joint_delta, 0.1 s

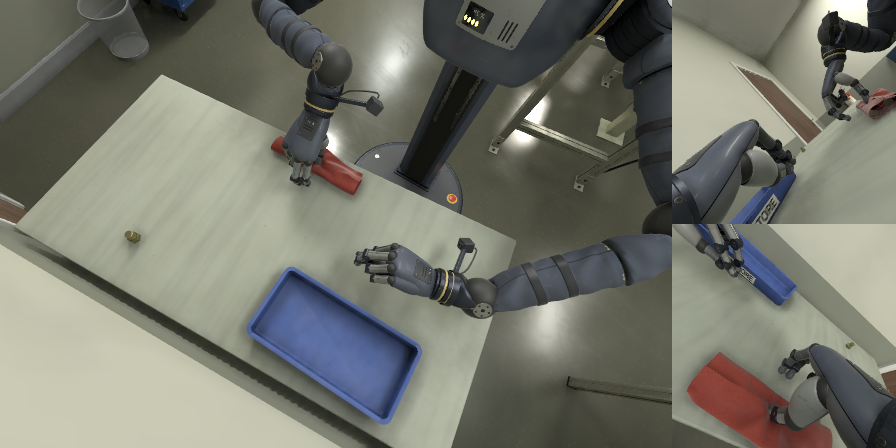R joints 31 48 -46 131 26 -87 56, 456 -176 905, 2 1 -100, 100 7 2, 45, tips 15 18 124, 24 78 126, 6 78 125, -10 40 66, -21 39 60. L joints 69 39 -103 78 -150 -43 -147, 577 27 931, 30 -77 -56, -4 57 -82, 0, tips 15 -43 125, 24 -50 125, 6 -49 125, -10 -41 62, -22 -40 56. Torso joints 707. Camera 756 48 1536, -33 -16 -93, -54 84 5

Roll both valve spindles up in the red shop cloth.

R489504497502490508504504t500496501i500499500m500500500r500500500l500500500 Lt500494498i499502499m500502499r500500500l500500500
